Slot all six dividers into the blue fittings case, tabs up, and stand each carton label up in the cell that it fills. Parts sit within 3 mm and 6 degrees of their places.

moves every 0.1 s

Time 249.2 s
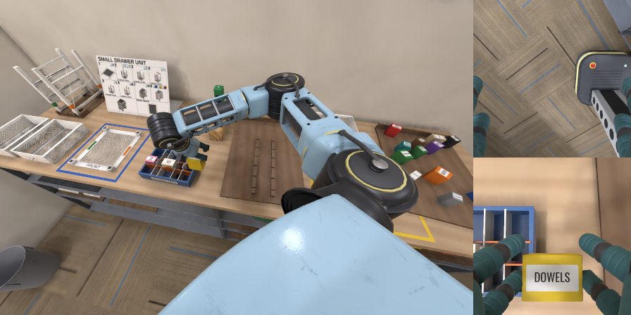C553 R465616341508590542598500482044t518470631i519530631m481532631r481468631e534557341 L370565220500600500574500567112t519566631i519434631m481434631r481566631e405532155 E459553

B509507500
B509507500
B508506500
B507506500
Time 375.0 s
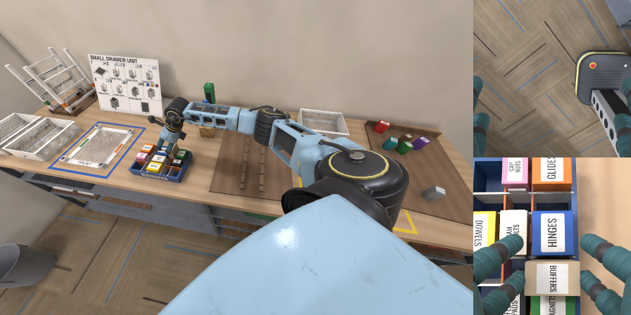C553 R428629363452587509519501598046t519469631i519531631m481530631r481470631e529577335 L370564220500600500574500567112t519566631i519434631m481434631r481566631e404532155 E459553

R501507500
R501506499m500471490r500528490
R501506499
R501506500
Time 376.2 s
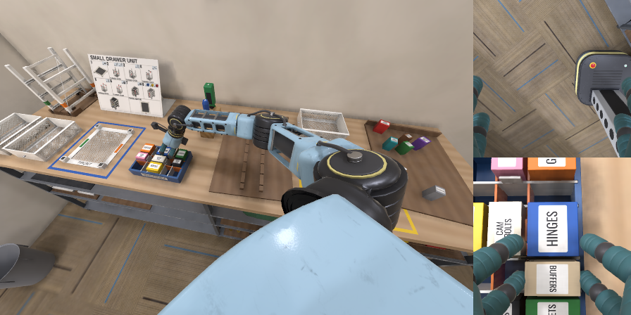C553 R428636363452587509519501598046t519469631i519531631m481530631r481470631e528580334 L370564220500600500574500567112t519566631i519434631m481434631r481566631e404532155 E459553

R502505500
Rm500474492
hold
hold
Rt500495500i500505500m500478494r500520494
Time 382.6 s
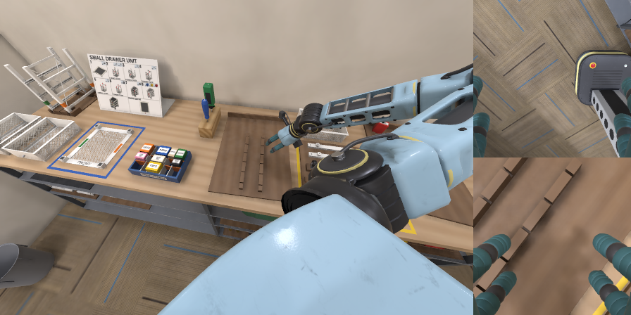C553 R548625363479590537587500550068t519458631i519542631m481542631r481459630e604529302 L370565220501600500574499567112t519566631i519434631m481434631r481566631e405532155 E459553

B478483500
B472477500
B467472501
B461469501
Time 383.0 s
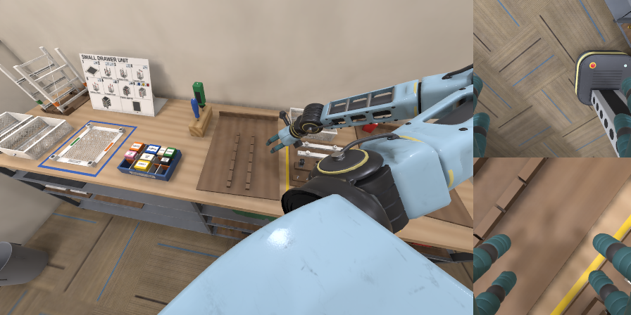C553 R548625363479590537587500550068t519458631i519542631m481542631r481459630e604528302 L371564220500600500574500567112t519566631i519434631m481434631r481566631e404532155 E459553

B457466500
B453462500
B450459501
B447458501
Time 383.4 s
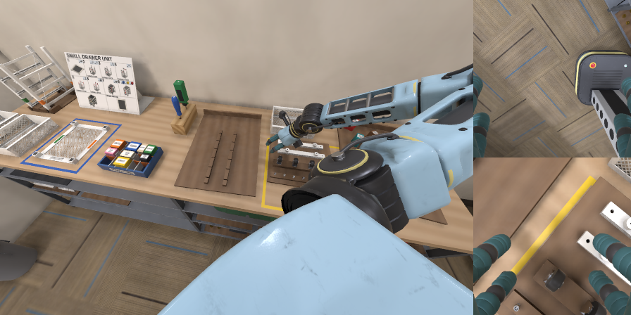C553 R548625363479590537587500550068t519458631i519542631m481542631r481459630e604528302 L370565220500600500574500567112t519566631i519434631m481434631r481566631e404532155 E459553

B446456500
B445455500
B445455501
B445456501
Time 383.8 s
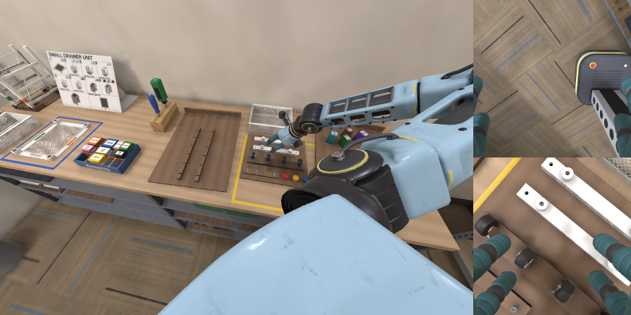C553 R547626363479590537587500550068t519458631i519542631m481542631r481459630e603529302 L370564220500600500574500567112t519566631i519434631m481434631r481566631e404532155 E459553

B447457501
B449459500
B452462500
B456465501
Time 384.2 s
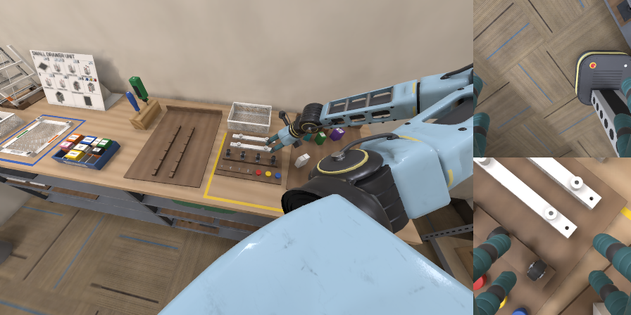C553 R547626363479590537587500550068t519458631i519542631m481542631r481459630e602529302 L370564220500600500574500567112t519566631i519434631m481434631r481566631e403532155 E459553

B461468501
B465472500
B471477500
B477482500
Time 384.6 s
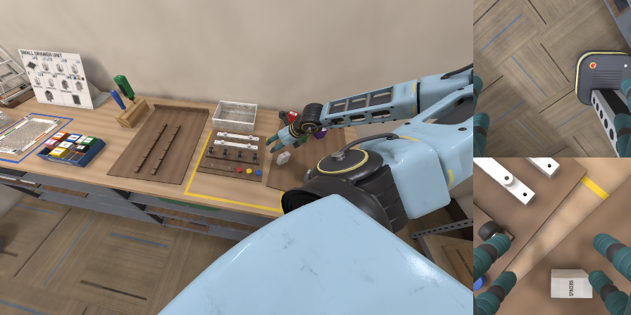C553 R547626363478590537587500550068t519458631i519542631m481542631r481459630e602529302 L370564220500600500574500567112t519566631i519434631m481434631r481566631e403532155 E458553

B483486500
B490492500
hold
hold
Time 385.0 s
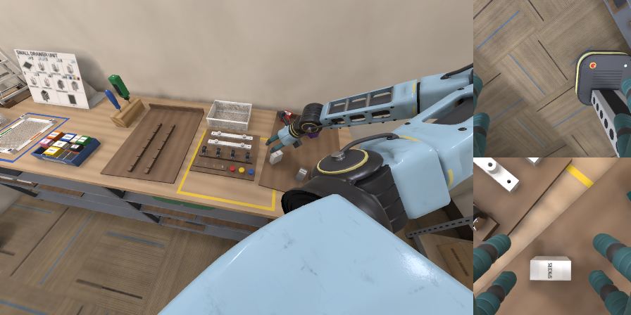C553 R547626363478590537587500550068t519458631i519542631m481542631r481459630e602529302 L370564220500600500574500567112t519566631i519434631m481434631r481566631e403532156 E458553

hold
hold
hold
R502502499t500501500i500498500m500498500r500502500
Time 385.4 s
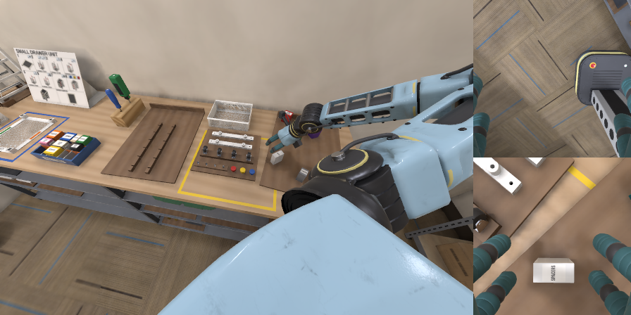C553 R547625363479590537587500550068t519458631i519542631m481542631r481459630e603529302 L370565220500600500574500567112t519566631i519434631m481434631r481566631e404532155 E459553

R502512499500501500500t500504500i500494500m500494500r500506500
R502523499500502500500t500512500i500483499m500483499r500518499
R502530499t500505500i500493500m500493500r500507500
R502530498t500499500i500502500m500502500r500498500
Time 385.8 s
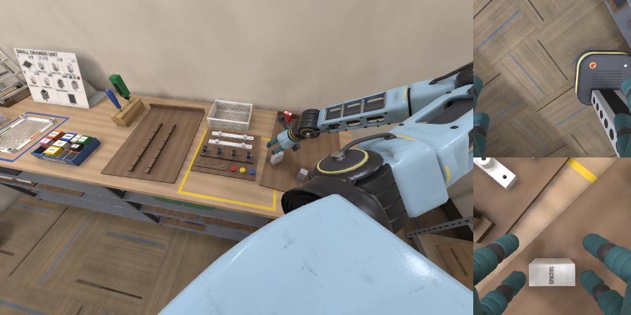C553 R548632363479590537587500549049t519466631i519531631m481531631r481470630e603532305 L370564220500600500574500567112t519566631i519434631m481434631r481566631e404532155 E459553

R501521498t500496500r500492501
hold
R500502499500500500500
hold
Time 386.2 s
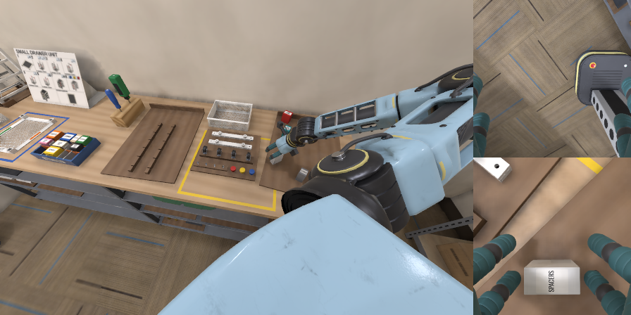C553 R548637363479590537587500548059t519462631i519538631m481538631r481463631e602535307 L370564220500600500574500567112t519566631i519434631m481434631r481566631e404532155 E459553

hold
R501500499
Rt500505500i500495500m500495500r500505500
hold
Rt500505500i500495500m500495500
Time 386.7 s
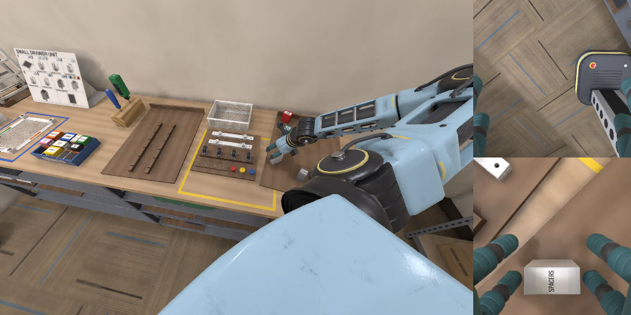C553 R548637363479591537587500548054t519466631i519535631m481535631r481465631e602535307 L370564220500600500574500567112t519566631i519434631m481434631r481566631e404532155 E459553

Rt500505500i500495500m500495500r500505500
Rt500505500i500495500m500495500r500505500
Rt500501500i500499500m500499500r500501500
Rt500505499i500492499m500491499r500509498
Rt500511497i500482496m500481496r500520495
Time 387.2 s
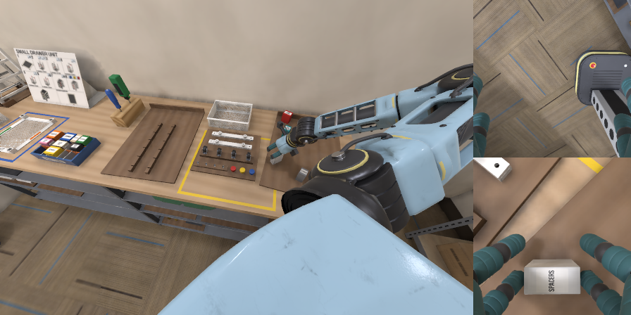C553 R548637363479591537587500548044t519470631i519531631m481532631r481468631e602535307 L370564220500600500574500567112t519566631i519434631m481434631r481566631e404532155 E459553

Rt500516495i500475492m500473492r500527491
Rt500497501i500503501m500497500r500503500
hold
Rm500497500
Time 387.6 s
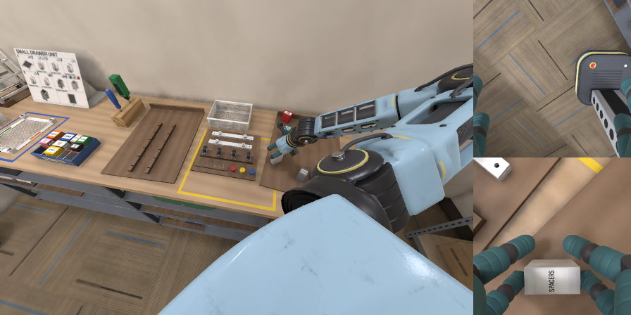C553 R548637363479591537587500548029t519475630i519521629m481531631r481469631e602535307 L370564220500600500574500567112t519566631i519434631m481434631r481566631e404532155 E459553

R500492500t500496501m500496500r500504500
R500479500m500495500r500505500
R493462500500498500500m500494500r500506500
R480447499500494500500m500494499r500507499
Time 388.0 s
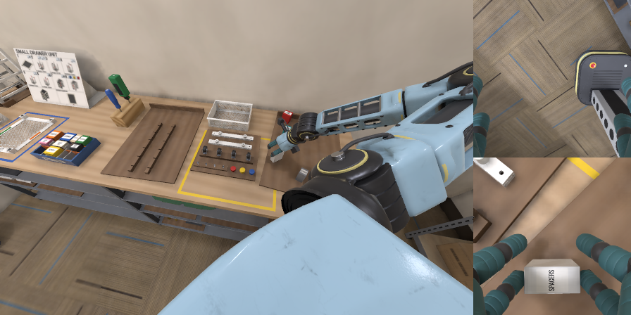C553 R547631363479591537587500549040t519472631i519528631m481531632r481468632e602532305 L370564220500600500574500567112t519566631i519434631m481434631r481566631e404532155 E459553

R461446499500488500500m500493499
R440457500500482500500r500507499
R425473500500478501500m500492499r500508499
R417487501500475501500m500492498
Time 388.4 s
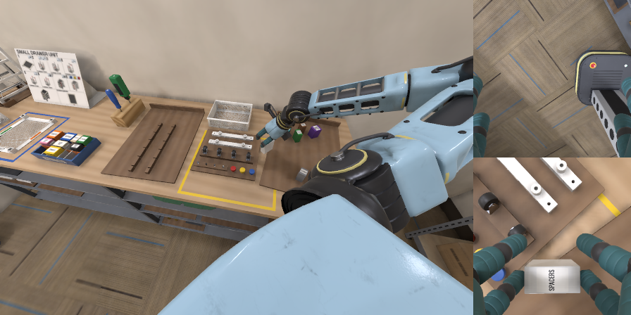C553 R530616363474591533577499563040t519472631i519528631m481531632r481469632e601532308 L370564220500600500574500567112t519566631i519434631m481434631r481566631e404532156 E459553

R415495501500475501500m500491498r500509498
R414498501500474501500
R414498500500475501500m500491498r500510498
R414498500500475501500m500490498e445566542
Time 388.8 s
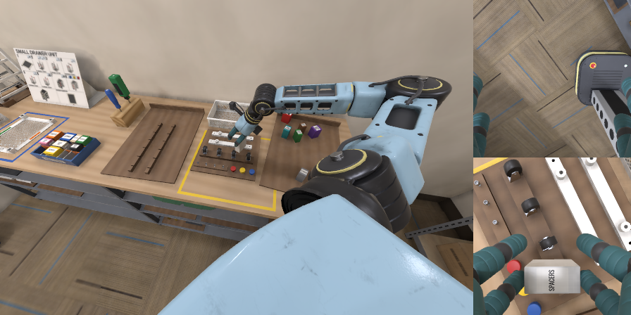C553 R501615363465591523555500583040t519472631i519528631m481531631r481469631e591553324 L370564220500600500574500567112t519566631i519434631m481434631r481566631e404532155 E459553

R414499500501475501500r500511498
R415499500501475501500m500489498
R425500499501478501500
R441500499501482501500m500488498r500512498
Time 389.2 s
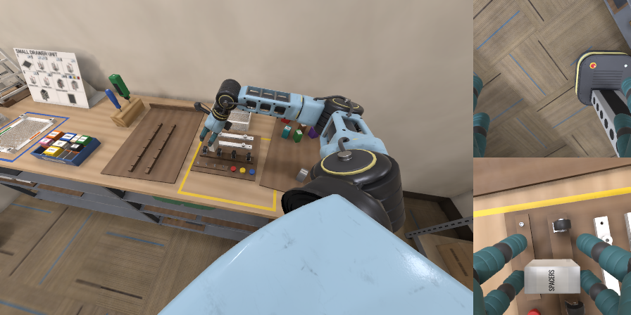C553 R472615363460591511529501596040t519472631i519528631m481531631r481469631e568570335 L370565220500600500574500567112t519566631i519434631m481434631r481566631e404532155 E459553

R461500499501488501500r500512497
Rm500487497r500513497
hold
R500500500r500513497
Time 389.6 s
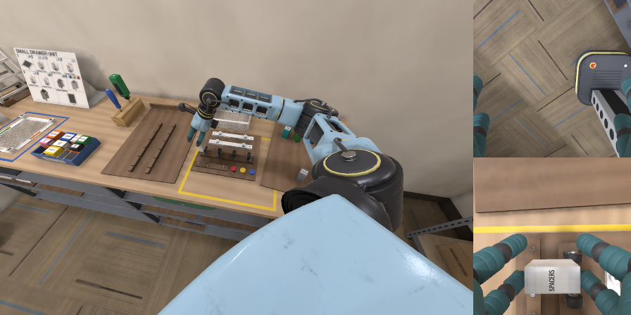C553 R462615363458591507519501598040t519472631i519528631m481531631r481469631e559573337 L370565220500600500574500567112t519566631i519434631m481434631r481566631e404532155 E459553

Rm500486497r500514497
hold
Rm500485497
Rr500515497
hold
R502499500m500484496r500516496
hold
Rm500483496
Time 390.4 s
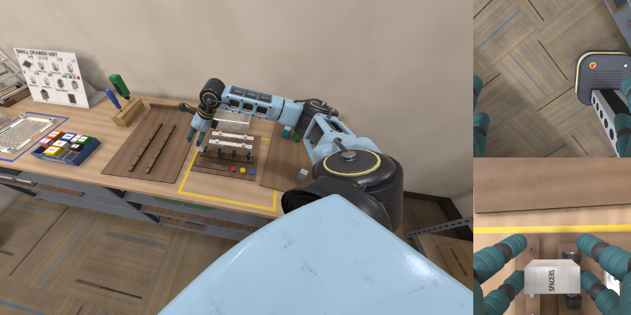C553 R462615363458590508519500598040t519472631i519528631m481530631r481470631e559573337 L370565220500600500574500567112t519566631i519434631m481434631r481566631e404532155 E459553

R501499500r500517496
hold
Rm500482496
Rr500518496
B503502500
Rm500481496 B508506500
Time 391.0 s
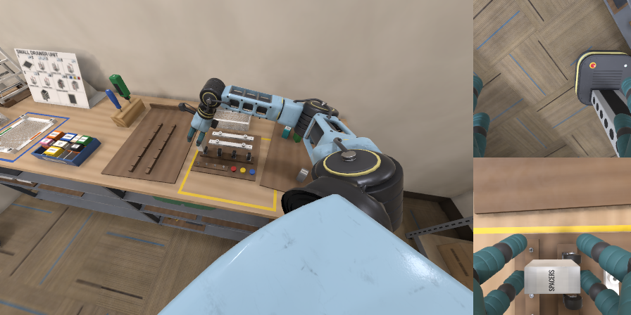C553 R462615363458590508519500598040t519472631i519528631m481530631r481470631e558573337 L370564220500600500574500567112t519566631i519434631m481434631r481566631e404532155 E459553

Rm500481495r500519495 B514511500
Rm500480495 B519516500
B525520500
Rr500520495 B530524500
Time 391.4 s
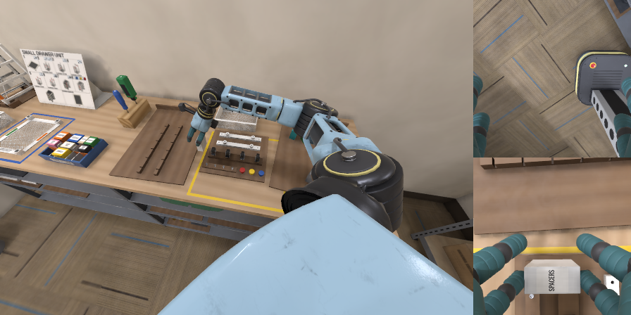C553 R462615363458590508519501598040t519472631i519528631m481530631r481470631e558574337 L370564220500600500574500567112t519566631i519434631m481434631r481566631e404532155 E458553

Rm500479495 B534528500
B539531499
Rr500521495 B543534499
B546537500
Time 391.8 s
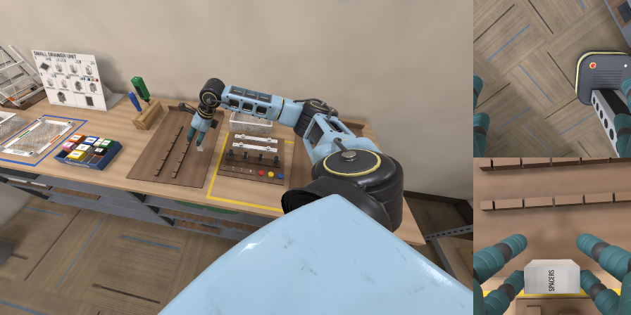C553 R462615363458590508519501598040t519472631i519528631m481530631r481470631e561573337 L370564220500600500574500567112t519566631i519434631m481434631r481566631e407532155 E458553

Rm500478494r500522494 B549540500
B553542500
B555543499
Rm500477494r500523494 B556544499
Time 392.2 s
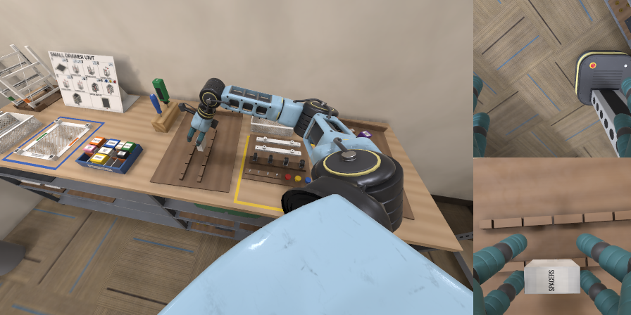C553 R462615363458590508519500598040t519472631i519528631m481530631r481470631e562573337 L370565220500600500574500567112t519566631i519434631m481434631r481566631e408532155 E459553

B556545500
B556546500
Rm500476494r500524494 B556545499
B556545499
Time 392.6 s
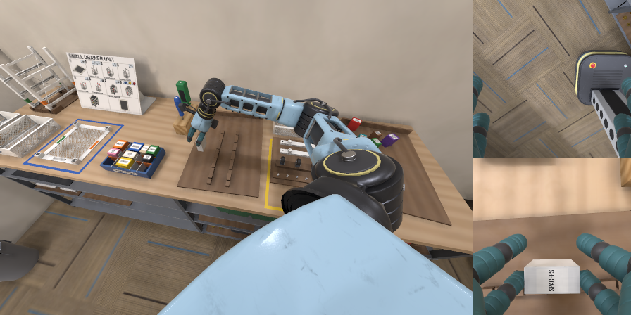C553 R462615363458590508519500598040t519472631i519528631m481530631r481470631e562573337 L370565220500600500574500567112t519566631i519434631m481434631r481566631e408532155 E459553

Rm500476493r500524493 B555544500
B552542500
Rm500475493r500525493 B549539500
B547537500
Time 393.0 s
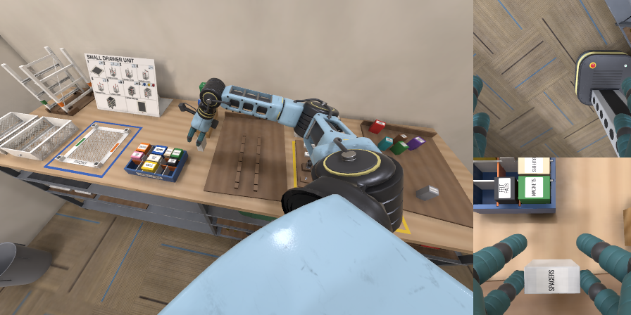C553 R463615363458591508519500598040t519472631i519528631m481530631r481470631e562573336 L371565220501600500574500567112t519566631i519434631m481434631r481566631e408532154 E459553

B543534499
Rm500475492r500526492 B539531499
Rm500474492 B535528500
B530524500
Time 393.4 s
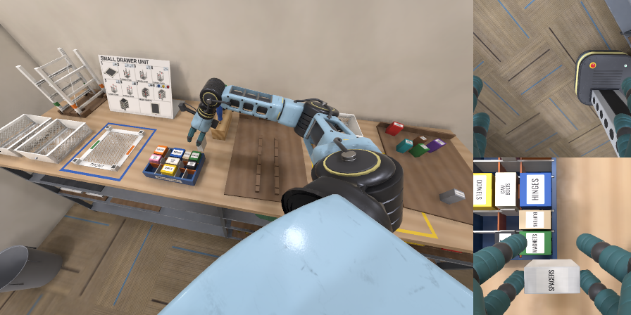C553 R463615363458591508519500598040t519472631i519528631m481530631r481470631e561573337 L371565220500600500574500567112t519566631i519434631m481434631r481566631e407532154 E459553

Rr500527492 B524520500
B519515500
Rm500473491r500527491 B514511500
B508507500
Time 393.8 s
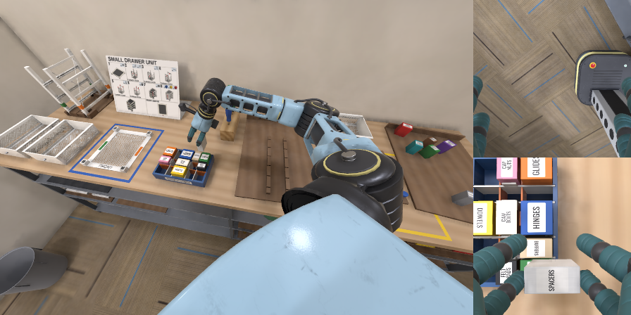C553 R463615363458591508519500598040t519472631i519528631m481530631r481470631e560573337 L371565220500600500574499567112t519566631i519434631m481434631r481566631e405532155 E459553

Rr500528491
hold
Rm500472491
hold
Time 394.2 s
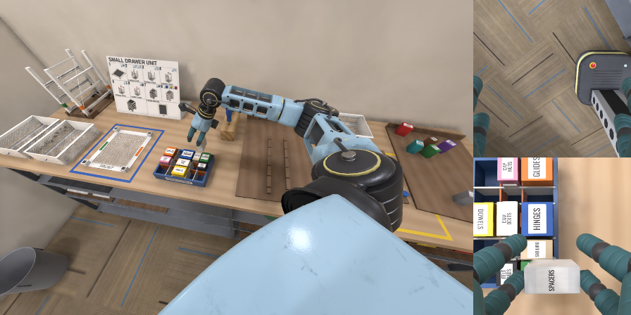C553 R462615363458590508519500598040t519472631i519528631m481530631r481470631e558573337 L370564220500600500574500567112t519566631i519434631m481434631r481566631e404532155 E459553

Rr500529490
Rm500472490
Rm500471490
hold
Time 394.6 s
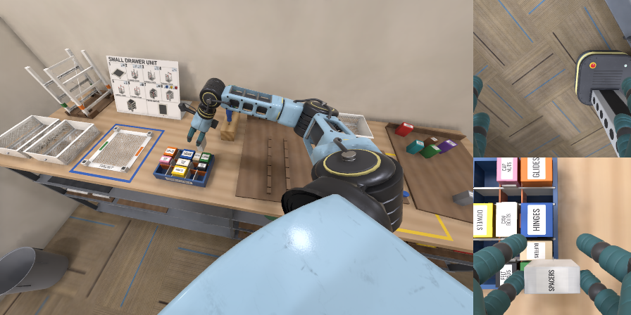C553 R462615363458590508519500598040t519472631i519528631m481530631r481470631e559573337 L370565220500600500574500567112t519566631i519434631m481434631r481566631e404532155 E459553

Rr500530490
hold
Rm500470490
Rm500470489r500531489
hold
R498499499
R489499499
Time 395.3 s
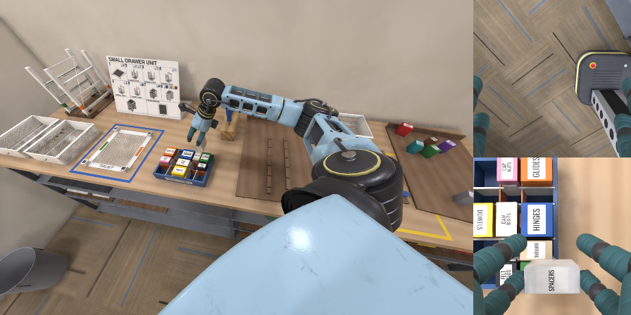C553 R462615363458590508519500598040t519472631i519528631m481530631r481470631e558573337 L370565220500600500574500567112t519566631i519434631m481434631r481566631e404532155 E459553

R475499499m500469489
R457499499r500532489
R443500499r500532488
R437506498m500469488
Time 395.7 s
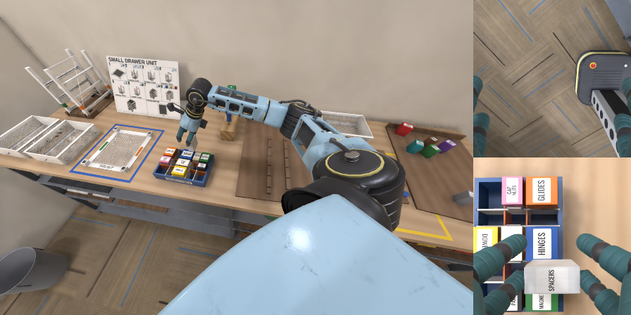C553 R452615363458591507519501598040t519472631i519528631m481530631r481470631e546575338 L370564220500600500574500567112t519566631i519434631m481434631r481566631e404532155 E459553

R441513498
R459518498m500468488r500533488
R478519498
R493513499502500501500r500533487
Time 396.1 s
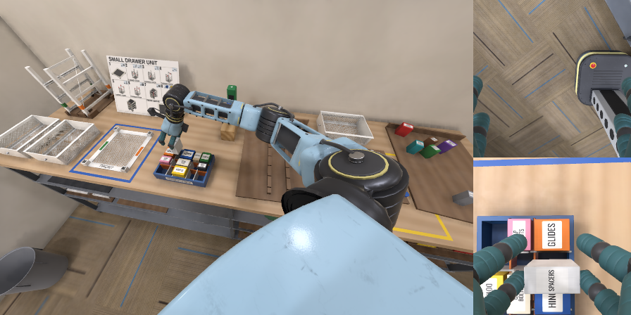C553 R434621363459591507519501598040t519472631i519528631m481530631r481470631e530576336 L371565220500600500574500567112t519566631i519434631m481434631r481566631e405532155 E459553

hold
Rr500534487
R501500500m500467487
hold
hold
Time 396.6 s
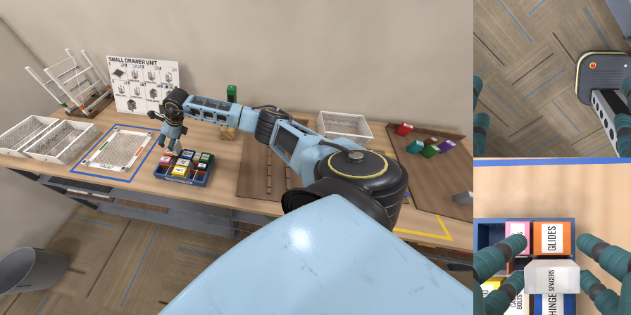C553 R433623363458590508519500598040t519472631i519528631m481530631r481470631e530577335 L370565220500600500574500567112t519566631i519434631m481434631r481566631e404532155 E459553

Rr500535486
Rt500497500i500503500m500469488r500533487
R501501500r500532488
R501503500500501500500i500503500m500470488
R501505500r500531488
R502506499m500470489
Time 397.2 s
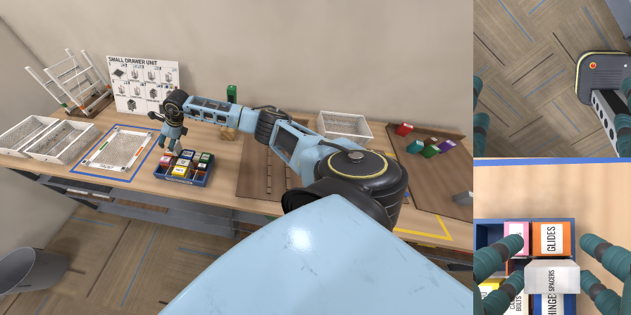C553 R433624363458590509519500598046t519469631i519531631m481530631r481470631e530578335 L370565220500600500574500567112t519566631i519434631m481434631r481566631e404532155 E459553

R502507499
R502507499m500471489r500530488
R501507500
R501506500
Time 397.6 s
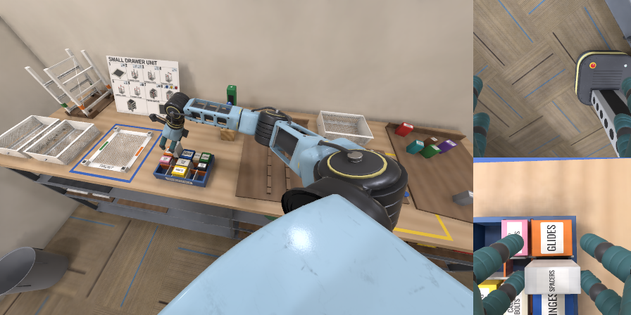C553 R433626363458590509520500598046t519469631i519531631m481530631r481470631e530578335 L370565220500600500574500567112t519566631i519434631m481434631r481566631e404532155 E459553

R501506500m500471490r500529489
R501506499
R502507499r500528490
R502507499
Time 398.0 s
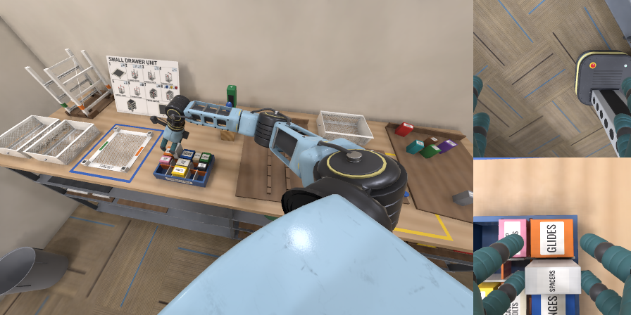C553 R433628363458590509520500598046t519469631i519531631m481531631r481471631e529579334 L370565220500600500574500567112t519566631i519434631m481434631r481566631e404532155 E459553

R502507500r500527490
R501506500m500472490
R501506500m500472491r500527491
R501506500
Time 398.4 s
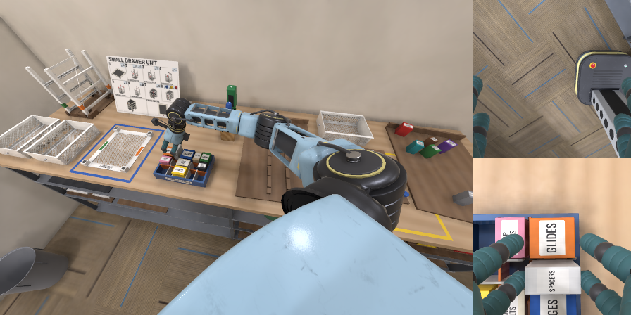C553 R433631363458590509519500598046t519469631i519531631m481530631r481470631e529580334 L370565220500600500574500567112t519566631i519434631m481434631r481566631e404532155 E459553

R502507500r500526491
R502507500
R501507500
R501506500m500473491r500525492
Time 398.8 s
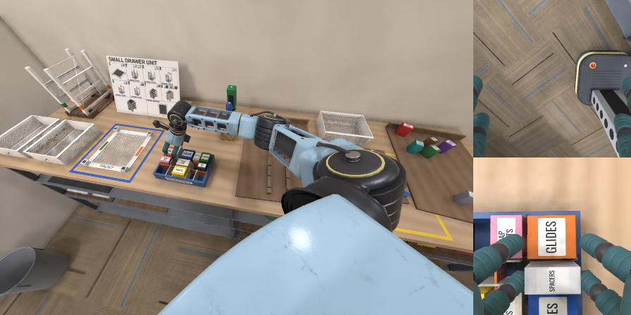C553 R433634363458590508520500598046t519469631i519531631m481530631r481470631e529581333 L370565220500600500574500567112t519566631i519434631m481434631r481566631e404532155 E459553

R501506500m500473492
R502506499
R502506499
R501507499r500524493
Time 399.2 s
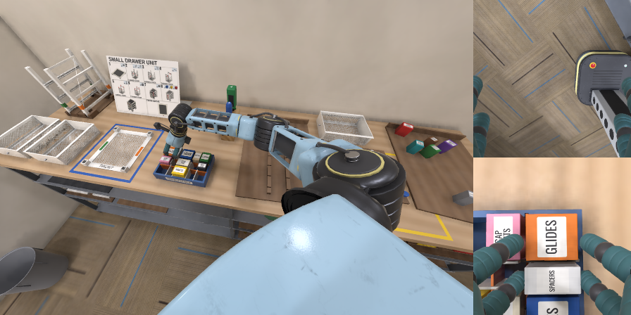C553 R433636363458590509520500598046t519469631i519531631m481530631r481470631e529582333 L370565220500600500574500567112t519566631i519434631m481434631r481566631e404532155 E459553

R501507500m500474492
R501505500
hold
Rm500474493r500523493
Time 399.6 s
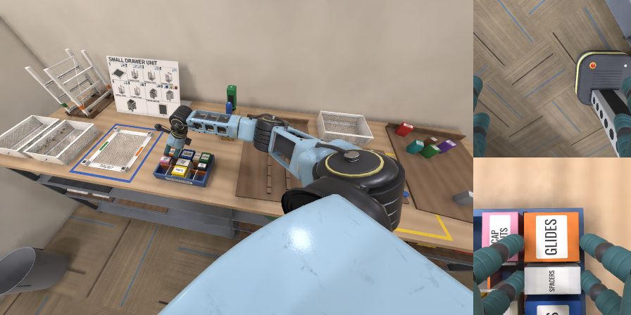C553 R433638363458590508520500598046t519469631i519531631m481530631r481470631e528582333 L370565220500600500574500567112t519566631i519434631m481434631r481566631e404532155 E459553

hold
Rm500475493r500523494
Rt500499500r500522494
Rt500491500i500508500m500483496r500515497
Rt500486500i500511500m500487497r500510498
Rt499484500m500490498r500508498
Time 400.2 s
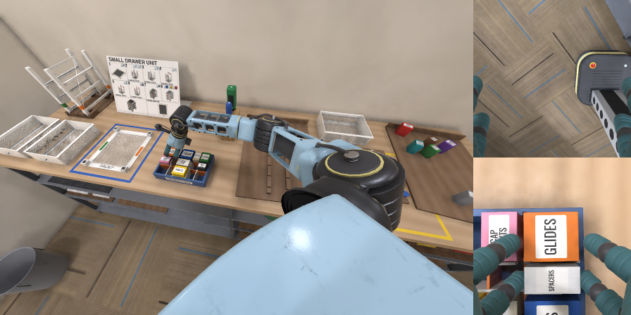C553 R433638363458590508520500598056t519464631i519536631m481530631r481469631e529582333 L370565220500600500574500567112t519566631i519434631m481434631r481566631e404532155 E459553

Rt499487499m500492498r500506498
Rm500494499r500504499
Rm500496499r500503499
Rt500500501m500499500r500501500
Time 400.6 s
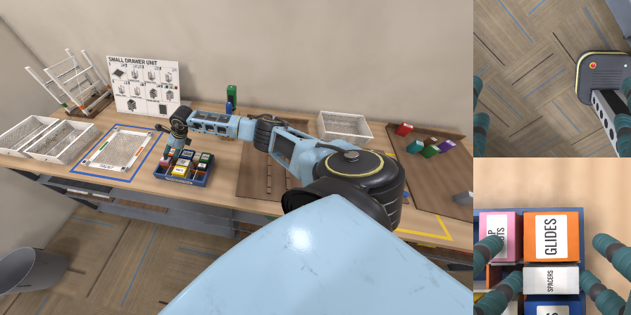C553 R433638363458590508520500598074t518451630i519542631m481530631r481468631e529582333 L370565220500600500574500567112t519566631i519434631m481434631r481566631e404532155 E459553

Rt500502501m500501500r500499500
Rt500504501m500503500r500498500
Rt500504500m500505500r500497500
Rt500504500m500507500r500495500
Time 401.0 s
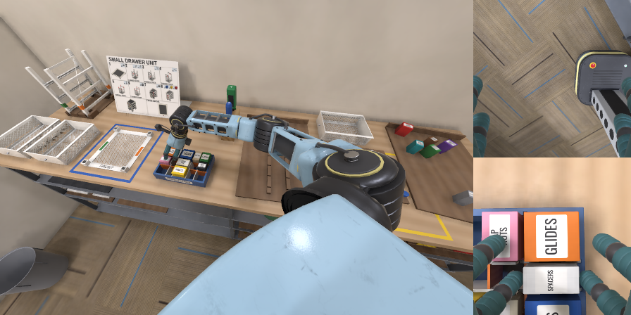C553 R433638363458590508520500598072t518454631i519542631m481533631r481466631e528582333 L370565220500600500574500567112t519566631i519434631m481434631r481566631e404532155 E459553

Rt500504500m500508500r500493500
R501499500t500504500m500507500
Rt500504500r500495500
Rt501504500
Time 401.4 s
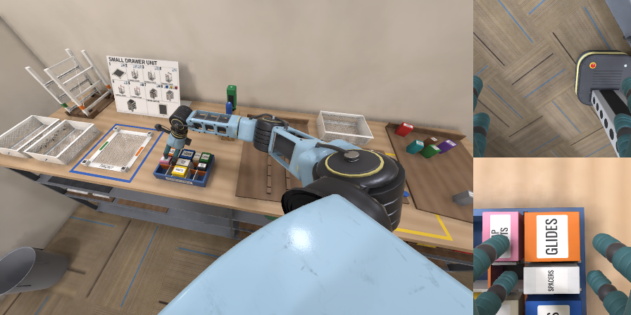C553 R433638363458590508520500598068t518457631i519542631m481540631r481459631e528582333 L370565220500600500574500567112t519566631i519434631m481434631r481566631e404532155 E459553

R501498500
R502494500t500502501m500501500
R502484500t500500501
R509473502500502500500t500499500
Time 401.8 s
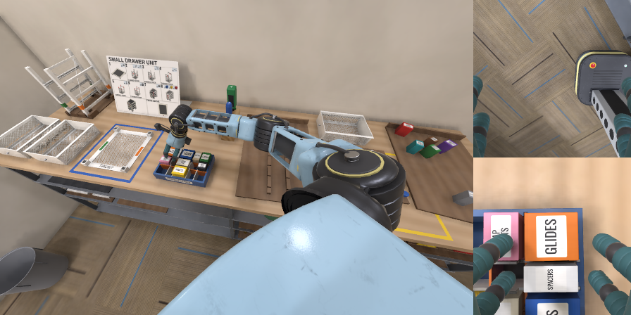C553 R433636363458590509520500598066t519460631i519542631m481541631r481458631e529582333 L370565220500600500574500567112t519566631i519434631m481434631r481566631e404532155 E459553

R528465510501509501500t500498500
R549465519501516503500
R567475526501523504500
R577486529501526504500
